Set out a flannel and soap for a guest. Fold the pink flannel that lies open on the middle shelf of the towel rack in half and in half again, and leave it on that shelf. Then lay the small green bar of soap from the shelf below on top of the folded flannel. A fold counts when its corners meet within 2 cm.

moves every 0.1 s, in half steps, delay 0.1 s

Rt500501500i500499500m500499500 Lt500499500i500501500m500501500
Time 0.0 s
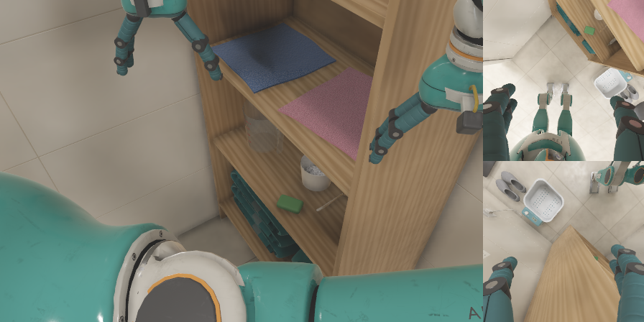C546 R556599348500600500403500526126t500425646i512574647m488574647e564559276 L465587390501600500597499475126t500575645i512426647m488426647e392543396

R492512501509502505500t500509500i500491500m500491500 L503506496488494500500t500491500i500509500m500509500
R478530501522506515500t500512500i500488500m500488500 L507518493467486502500t500488500i500512500m500512500
R468540500530508520500t500511500i500489500m500489500 L510524489453482502500t500489500i500511500m500511500
R466542499531510524500t500508499i500490499m500490499 L510524489449482501500t500492500i500511500m500511500
R466542499529510526500t500506500i500489500m500489500 L510522489449484501500t500493500i500511500m500511500
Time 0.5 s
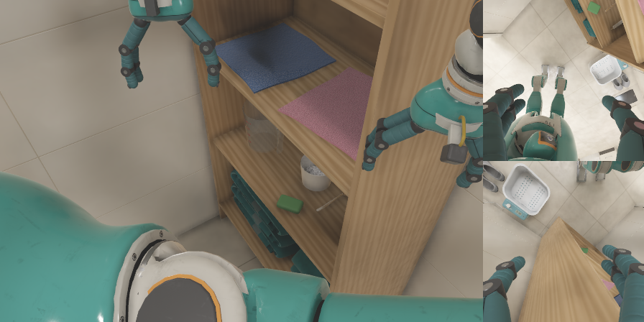C546 R549607349487597520406482529103t500439646i512559647m488559647e562563264 L467592388501595470599495488104t500561646i512440647m488440647e394552399

R468542498529512526500t500506500i500489500m500489500 L510520489449484501500t500494500i500511500m500511500
R470540498527512526500t500506500i500488500m500488500 L511520491450482499500t500494500i500511500m500511500
R470538498527514528500t500507500i500489500m500489500 L511520493450482499500t500494500i500511500m500511500
R474534501527514528500t500508500i500489500m500489500 L510518497450484497500t500493500i500511500m500511500
R476532501527514526500t500509500i500488500m500488500 L510518499450484497500t500492500i500511500m500511500
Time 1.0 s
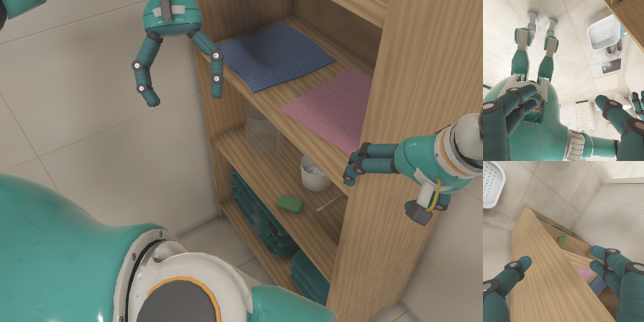C546 R541617349470585544417454532079t500447646i512544647m488544647e558570251 L470596385508574433600493505080t500553646i512456647m488456647e395565402

R478532501525516526500t500509500i500489500m500489500 L512520502452484498500t500491500i500512500m500512500
R478532501525518526500t500509500i500495500m500495500e473538458 L512520504452482496500t500491500i500505500m500505500
R479530503525518526500t500508500i500496500m500496500 L509520507450480495500t500491500i500505500m500505500
R483526506525518524500t500511500 L509520509450480495500t500490500
R485524508525518522500t500505499i500493499m500493499 L511522512452480494500t500498499i500504499m500504499
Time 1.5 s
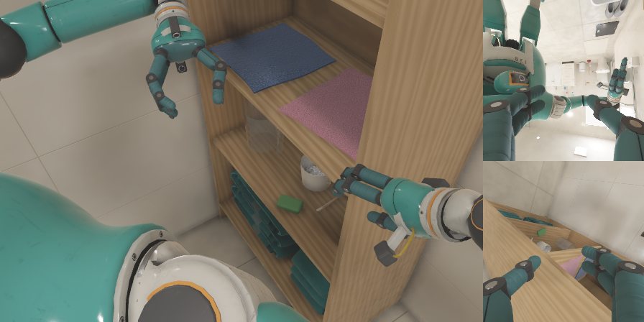C546 R535625351461563568436429529055t500461646i512533647m488533647e551582238 L473600385524535409597497525055t500540646i512467647m488467647e394584403

R487526508525520522500t500503500i500499500m500499500 L510526513452478494500t500490498i500510498m500510498
R487526508525522522500t500505499i500497499m500497499 L508526517452478496500t500498500i500501500m500501500
R488524511525524522500t500503500i500502500m500502500 L508526519452476496500t500491498i500504499m500504499
R490524513524524519500 L508528519454474496500t500500501i500496501m500496501
R492524513524526517500 L507530521456474498500e472564482
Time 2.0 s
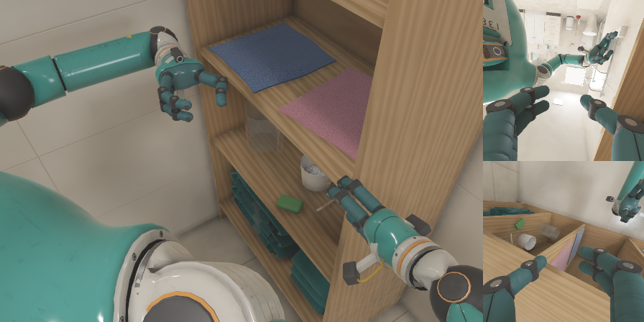C546 R531632355469533589460411519045t500468645i512530646m488530646e539604229 L477607391547488413588510546040t500530645i512473646m488473646e388608400

R492524515522528515500 L507532523456474498500t500502501e471562478
R492524517522528515500 L507532523456472500500i500498500m500498500e467566473
R491524519522528515500 L507532523455470502500e464566469
R491524523520530513500 L507530523455470502500e460562466
R491522525518534513500 L507530523457468504500
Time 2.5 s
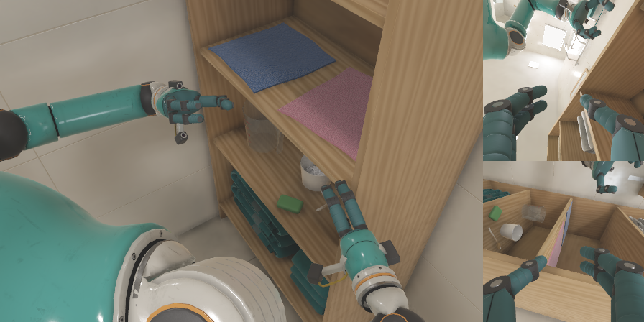C546 R529638360492509599477403507046t500468645i512531646m488531646e523625229 L479615398567456441574533559046t500532646i512469647m488469647e379625392

R488520527517534510500 L507528523459468507500
R488518531515534510500 L507522521458470511500
R488516533513536510500 L508518519458470513500
R490512533509538507500 L510512517460470515500
R489506535505538507500e478562558 L512506516461470519500
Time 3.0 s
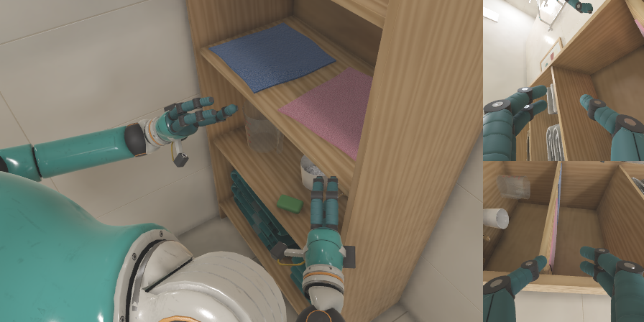C546 R527642368522497598486401500046t500468645i512531646m488531646e519635235 L481620404583448478554560559046t500532646i512469647m488469647e369636384

R489500537503538506500e465566566 L512500516461470521500
R491494535501540508500e448568574 L512498516460472525500
R494486531499540508500e439566579 L514500516462476527500
R496482528497538510500 L518504519462480531500
R501478522494536511500 L523510523461484533500
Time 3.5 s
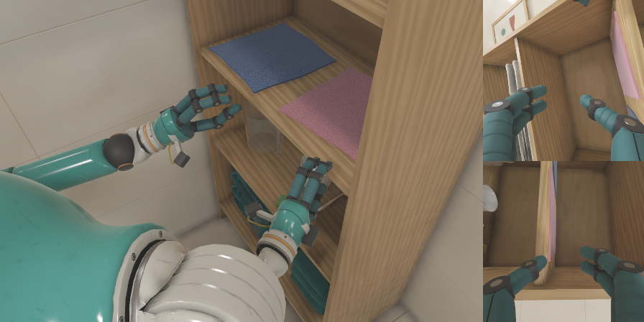C546 R525640378559498581495400502046t500468645i512531646m488531646e504656259 L486621410594471520520590538046t500532646i512469647m488469647e361645374

R504476519492536513500 L527518528463488535500
R507474511490536515500 L531528536461490535500
R508476503489534519500 L536532545461492535500
R508478497489532523500 L541534554459494533500
R507480491489528525500e444504587 L544532562456496528500
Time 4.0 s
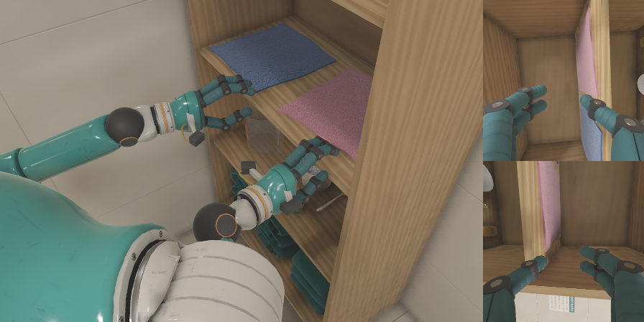C546 R527634380579514560511401509046t500468645i512531646m488531646e488663278 L494628419595508531490599507046t500532646i512469647m488469647e366640380

R503488492491520519500 L534522549467496520500
L513508522485498510500
R500498498
hold
L500500500
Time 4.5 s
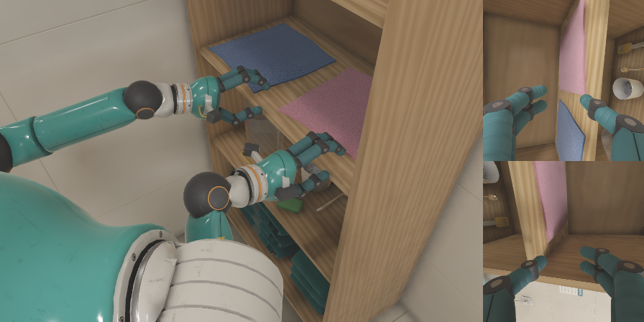C546 R528632378583526549523403512046t500468645i512531646m488531646e479664291 L499632427592525529478597486046t500532646i512469647m488469647e374629390

R492522515503500494500 L502520498505500495500
R479554536508500487500 L505552495510498487500
R471574549511498481500 L505574493511498481500
R471576555511498479500e519502496 L505576493511500479500
R497558552508500485500e526502518 L518558500508500485500
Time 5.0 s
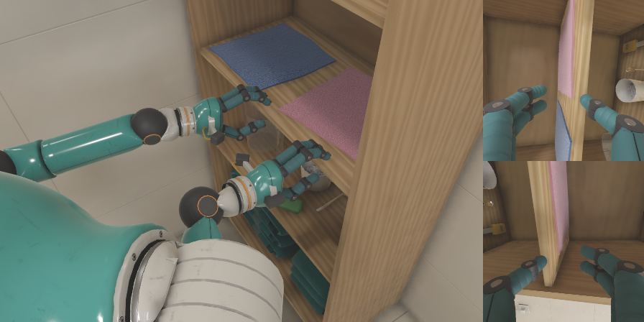C546 R523644386585514551512401507046t500468645i512531646m488531646e480664288 L500644426594514531488599493046t500532646i512469647m488469647e375637384

R536526545e532502531 L538528517
R563508541 L551508529
R571504542 L554504531
R569504542 L552504531
R567504539 L552506531
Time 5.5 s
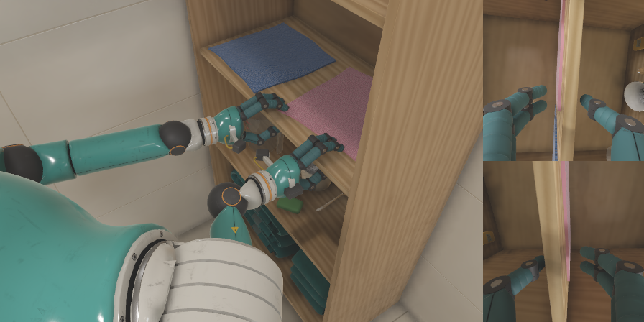C546 R536650399586509551507400504046t500468645i512531646m488531646e489664296 L512649432595508532493600495046t500532646i512469647m488469647e387634384

R551512529 L539514523
R520528513 L517526510
R502526502 L500528502
R498512498
R489504492 L493506495
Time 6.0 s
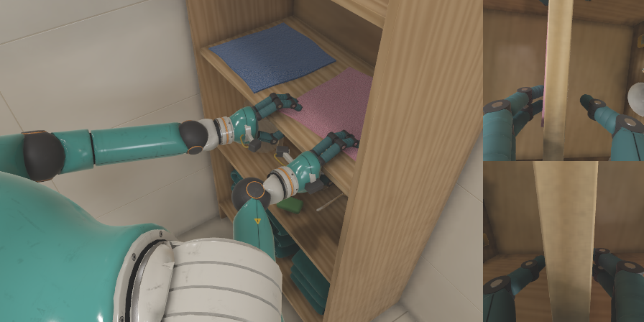C546 R544654404586509551507400504047t500468645i512532647m488532647e495663301 L518654436595508532493600495047t500532646i512468647m488468647e399628385

R472502482 L482504487
R459502476i500498500m500498500 L470502484i500502500m500503500
R457502474i500497500 L466502483i500503500
R459502474m500497500e483502476 L468502484502500500500m500504500
R461500475i500496499 L470502484i500504499m500504499
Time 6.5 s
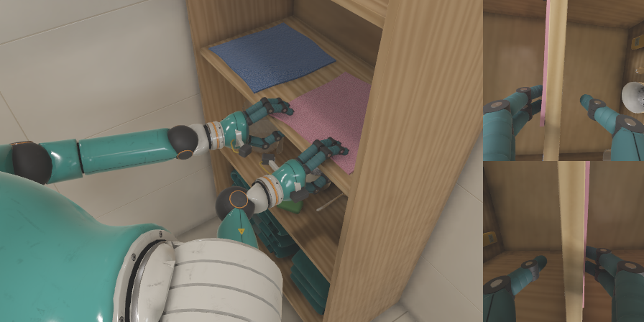C546 R535654398586509551508400504048t500468645i512533647m488533647e489664295 L511654432594508532493600496048t500532646i512467647m488467647e389634384

R459502474m500496499 L470502484m500505499
R457502474i500496499 L468502484i500504499
R469494472i500495499m500496499 L474494486
R490480468 L479482491
R501470464 L485470492i500503500m500504499
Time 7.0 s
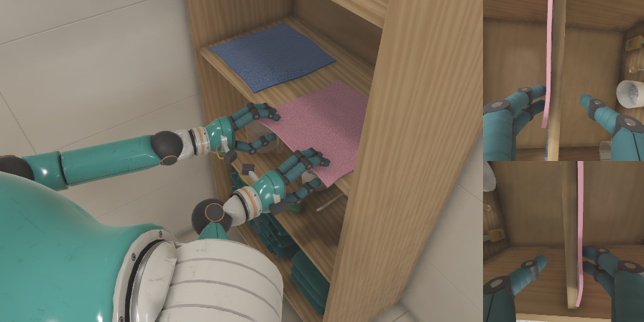C546 R526653390586509551508400505044t500468645i512529646m488530646e484664288 L504653428594509532492600496044t500532646i512470646m488471646e380639381

R503468464i500501500m500501500 L487466490i500499500m500499500
R503476474 L491474495
R504488488
hold
Lm500499500
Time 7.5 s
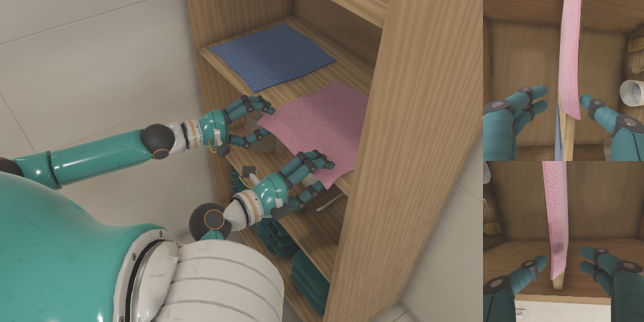C546 R527647385586509551508400505045t500468645i512530646m488530646e484664284 L503648427594508532493600496045t500532646i512470646m488470646e378639381

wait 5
Rt500505500i500496500m500496500 Lt500495500i500504500m500505500
hold
Rt500505500m500496500 Lt500495500i500504500
Rt500505500i500496500m500496500 Lt500495500i500504500m500504500
Rt500505500m500496500 Lt500495500i500504500m500504500
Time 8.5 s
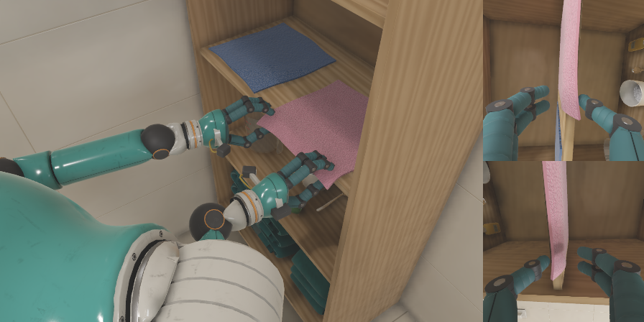C546 R527647385586509551508400504036t500473645i512526646m488526646e484664284 L503648427594508532493600496036t500527646i512473646m488474646e378639381

Rt500505500i500496500m500496500 Lt500495500i500504500m500504500
Rt500505500i500496500m500496500 Lt500495500i500504501m500504501
Rt500505500m500496500 Lt500495500i500504501m500504501
Rt500505500i500496500m500496500 Lt500495500i500505500m500505500
Rt500505500m500496500 Lt500495500i500506500m500506500
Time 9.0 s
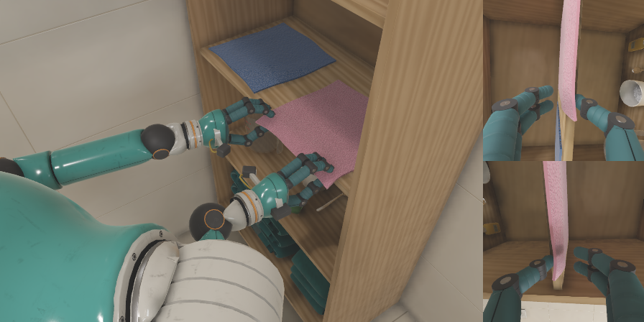C546 R527647385586509551508400504023t500481645i512521646m488521646e484664284 L503648427594508532493600496023t500519646i512479647m488480647e378639381

Rt500505500i500497500m500496500 Lt500495500i500506500m500506500
Rt500505500i500496500m500496500 Lt500495500i500505500m500506500
Rt500505500m500496500 Lt500495500i500506500m500506500
Rt500505500i500496500m500496500 Lt500495500i500506500m500506500
Rt500505500i500496500m500496500 Lt500495500i500506500m500506500
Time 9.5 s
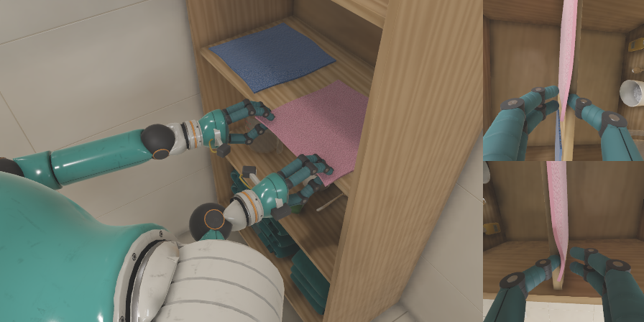C546 R527647385586509551508400504010t500489645i512516646m488515646e484664284 L503648427594508532493600496007t500512646i512487647m488488647e378639381

Rt500505500m500496500 Lt500495500i500506500m500506500
Rt500505500i500496500m500496500 Lt500494500i500506500m500507500
Rt500505500m500496500 Lt500494499i500507499m500507499
Rt500505500i500496501m500496501 Lt500498499i500508499m500508499
Rt500505499i500495500m500495500 Lt500494497i500505498m500507497
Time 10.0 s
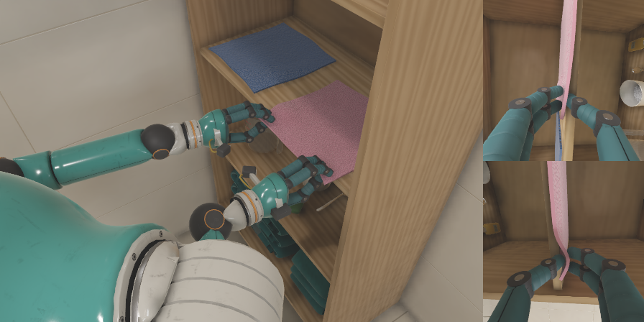C546 R527647385586509551508400504001t500494646i512513647m488511647e484664284 L503647427594508532493600496000t500509647i512492648m488492649e378639381

Rt500502499i500494500m500493499 Lt500490496i500507497m500509496
Ri500493499m500492498 Lt500486494i500509495m500511495
Ri500492499m500492499 Lt500486494m500511495
Ri500492499m500492499
Ri500492498m500497498
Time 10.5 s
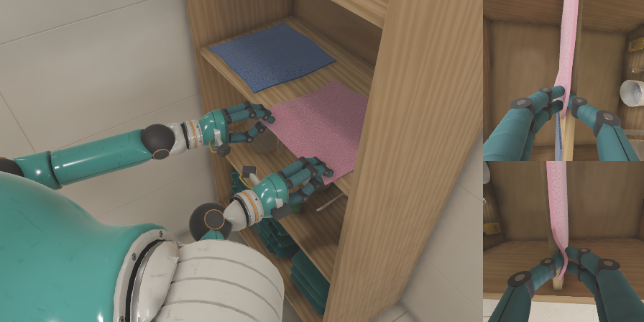C546 R527647385586509551508400504000t500491648i512509648m488508648e484664284 L503647427594508532493600496000t500509647i512494648m488493648e378639381

Rt500507497i500495498m500494497
Rt500511495i500493496m500492496
Rt500514494i500490496m500489496
Rt500515493i500490495m500488495
Rt500514494
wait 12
R500482502502498498500 L498480502500498498500
R497442506505498495500 L493440505503498494500
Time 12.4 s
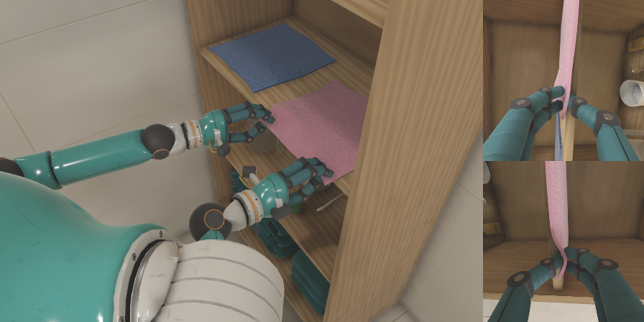C546 R527647385586509551507400504000t500491647i512508648m488508648e484664284 L503647427594508532493600496000t500508647i512493648m488493648e378639381

R497410508505498491500e506502533 L491410507505498493500
R497400508505498491500e507500541 L490400511505498491500
R499400508505498491500e506500545 L492400511506498489500
R501400510508498489500e507498551 L494400511508498489500
R503402510508498489500e510498558 L496402512508496489500
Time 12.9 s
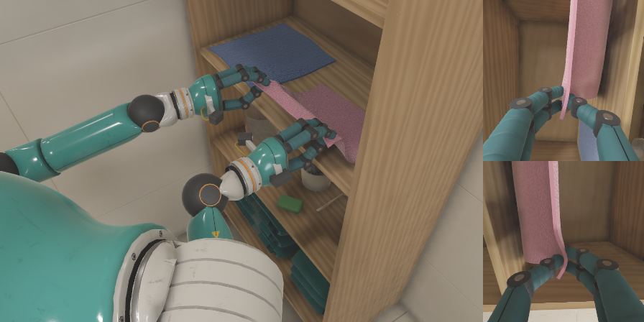C546 R526622387585499553499400499000t500491647i512508648m488508648e485664293 L501622429594499534501600500000t500508647i512493648m488493648e377637383

R504402513508496489500 L500402512508496489500
R506402513508496487500 L502402512508496489500
R508402513508498487500 L502400512508496487500
R514432516 L510432513
R527490522495498507500e513490536 L525490522495500507500
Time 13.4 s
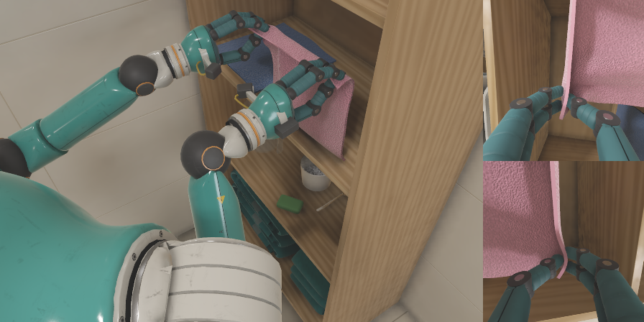C546 R529594391583486555489401492000t500492647i512508648m488508648e488661314 L502594433592486536512599508000t500508647i512493648m488493648e383631387

R537534525488498517500e510494519 L537534527489500519500
R541546528487500520500e504494517 L541548528487500520500
R543546528485500522500e503492523 L543548528485500522500
R544542530485500522500e508488531 L544544530485500524500
R546540530485500524500 L546542530483500524500
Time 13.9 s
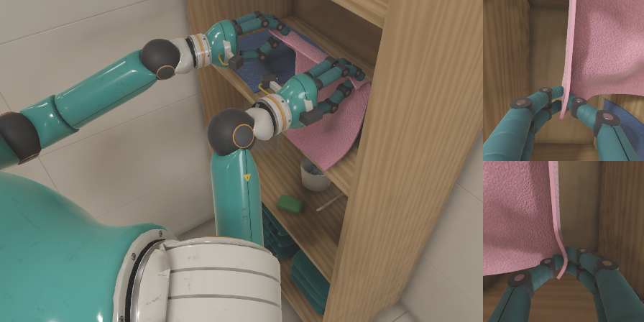C546 R540605399583509556508400505000t500492647i512508647m488508648e491659321 L513606440593509537492600495000t500508647i512494648m488493648e391619393

R546538530483500524500 L548540533483500524500
R546540530483500524500 L546540532484500526500
R544540530485500524500 L544540530484500526500
R530542520485500524500 L530542520485498524500
R498548498485500524500 L496548499485498522500
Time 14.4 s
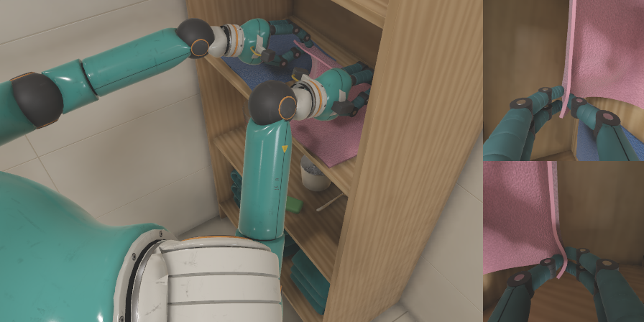C546 R551616407578533552528406518000t500491647i512508647m488507648e493655329 L524616448588533534472594482000t500508647i512494647m488494648e404605396

R468546480485500522500 L468548482485500522500
R452534469485500518500m500489496 L451536471485500520500
R458520470490500515500 L457518472490500515500
R480508483 L476508485495500507500
R497502496498500502500
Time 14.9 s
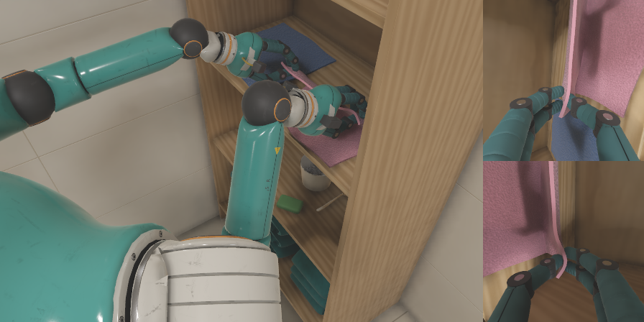C546 R543626401571552548544415529000t500491647i512507647m488507648e486655330 L515626442581551529456585471000t500508647i512494647m488494648e399605398

hold
hold
R500498500
hold
hold
